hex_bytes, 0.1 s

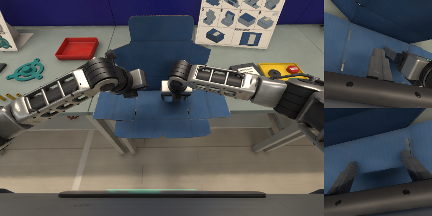R 53 488 372, -1 95 31, 100 0 2, 85. L -74 391 344, 30 79 53, 93 -37 2, 0. Base. Head 0 57. Camera 505, 0 84 54, 100 0 0

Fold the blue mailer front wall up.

8008008008008008003B378F7BD77280C71D80BFF4800800800800800
